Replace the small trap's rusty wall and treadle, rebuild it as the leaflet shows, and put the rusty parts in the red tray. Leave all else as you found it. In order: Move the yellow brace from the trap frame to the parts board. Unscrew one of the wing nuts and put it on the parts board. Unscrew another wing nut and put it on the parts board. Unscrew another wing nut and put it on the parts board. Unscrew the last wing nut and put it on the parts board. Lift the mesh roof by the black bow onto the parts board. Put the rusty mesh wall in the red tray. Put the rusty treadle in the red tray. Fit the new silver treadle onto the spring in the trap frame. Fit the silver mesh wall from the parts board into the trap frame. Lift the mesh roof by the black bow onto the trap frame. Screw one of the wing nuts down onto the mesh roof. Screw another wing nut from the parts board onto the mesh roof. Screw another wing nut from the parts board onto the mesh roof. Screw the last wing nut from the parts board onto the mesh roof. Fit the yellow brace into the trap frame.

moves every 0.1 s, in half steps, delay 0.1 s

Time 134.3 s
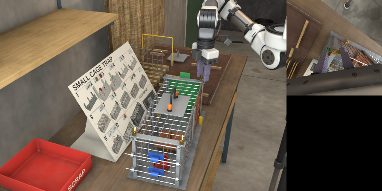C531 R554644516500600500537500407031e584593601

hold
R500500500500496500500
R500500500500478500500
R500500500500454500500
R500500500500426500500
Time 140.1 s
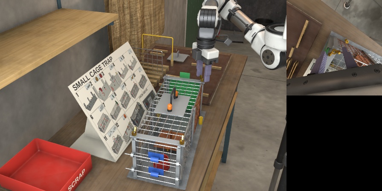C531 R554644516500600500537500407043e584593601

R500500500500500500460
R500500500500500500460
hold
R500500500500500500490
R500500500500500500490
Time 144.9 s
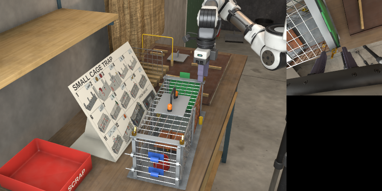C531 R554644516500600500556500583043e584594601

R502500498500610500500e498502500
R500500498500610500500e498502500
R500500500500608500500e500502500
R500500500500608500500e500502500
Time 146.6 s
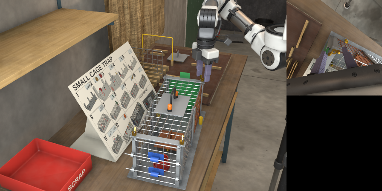C531 R554644516500600500537500407043e585593601

R500500500500500500461
hold
hold
R500500498500496500500
R500500498500476500500
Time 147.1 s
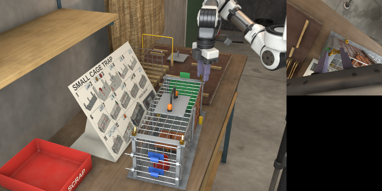C531 R554644516500600500537500407031e585593601

R500500498500450500500
R500500498500422500500e470550503
R500500498500402500500
R500500498500392500500e480534500
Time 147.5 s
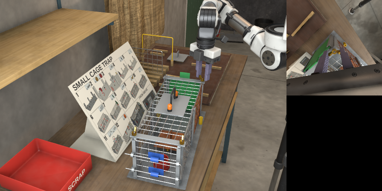C531 R554644516500600500570500429031e582598601

R500500498500388500500e492514501
R500500498500388500500e498504500
R502500498500388500500e500500500
R502500498500390500500e498504500
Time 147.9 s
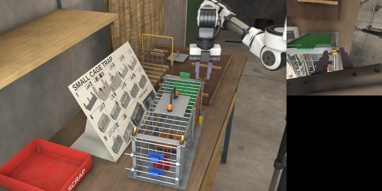C531 R554644516500600500600500498031e579603601

R502500498500388500500e500498500
R502500498500388500500e504492502
R502500498500388500500e502498502
R502500500500388500500e502498502
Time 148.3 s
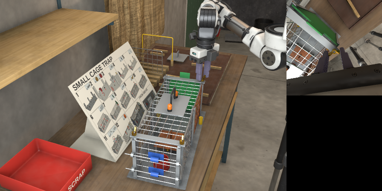C531 R554644516500600500573500569031e579602601

R504500500500388500500e498504500
R504500500500390500500e498502500
R504500500500392498500e500500500
R504500500500408498500e504494500
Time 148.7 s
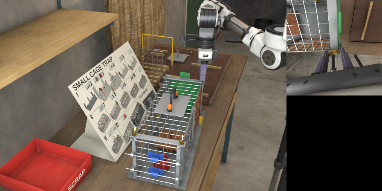C531 R554644516499600500504500600031e579603601

R504500500500430498500
R504500500500460498500
hold
R504500500500496500500
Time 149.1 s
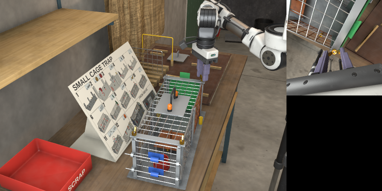C531 R554644516499600500463500593031e578604601

hold
R504500502500498498500
hold
hold
R500500500500500500500
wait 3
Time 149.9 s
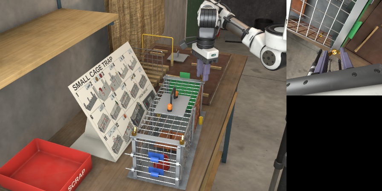C531 R554644516499600500463500593031e578604601

R500500500500500500515
R500500500500500500512
hold
hold
R500500500500502500500
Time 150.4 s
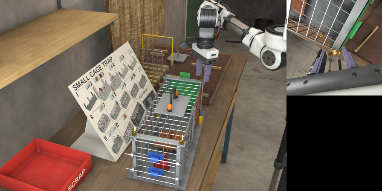C531 R554644516499600500463500593043e578604601

R502500502500518498500
R504500502500542498500
R502500500500572500500
R502500500500594500500
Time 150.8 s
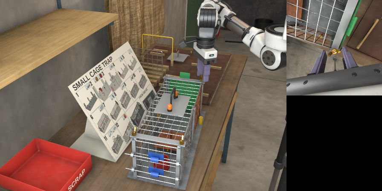C531 R554644516500600500481500598043e579602601

R502500500500606500500e528450497
R500500502500610500500e520468498
R500500500500610500500e506492499
R500500500498610500500e498504500
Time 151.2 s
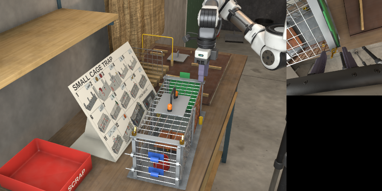C531 R554644516500600500553500585043e584593601

R500498500500608500500e500502500
R500498500500608500500e500502500
R500500500500610500500e498504500
R498500500500610500500e498500500
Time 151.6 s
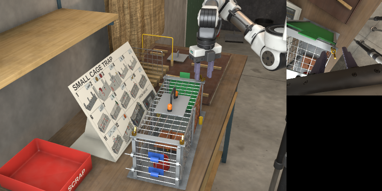C531 R554644516500600500597500524043e584594601

R500502500500610500500e498502500
R500500500500610500500e504494500
R500500500500610500500e502496502
R500500500500608500500e496506502
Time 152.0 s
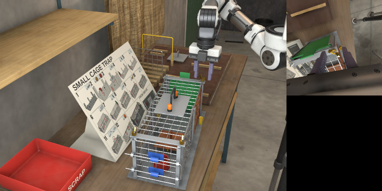C531 R554644516500600500586500448043e584593601

R500500500500592500500e498504500
R500500500500574500500e502500500
R500498500500544500500
R500498498500518500500e498504500
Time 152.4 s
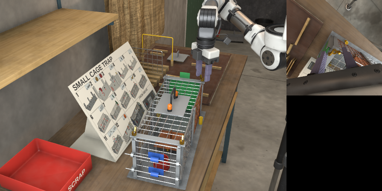C531 R554644516500600500541500409043e584593601

hold
hold
R500500500500500500460
R500500500500500500460
R500502502500500500460
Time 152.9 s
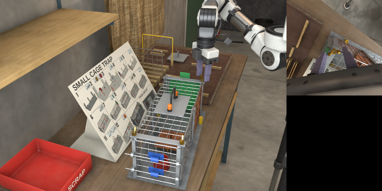C531 R554644516500600500537500407043e584594601

hold
R500500500500500500461
hold
R500500500500498500500
R500500500500480500500
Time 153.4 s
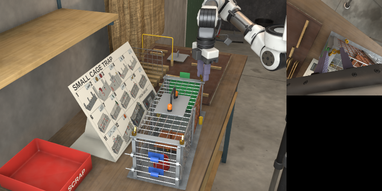C531 R554644516500600500537500407031e584594601

R500500500500456500500
R500498498500428500500
R500498498500406500500
R500498498500394500500e482528500
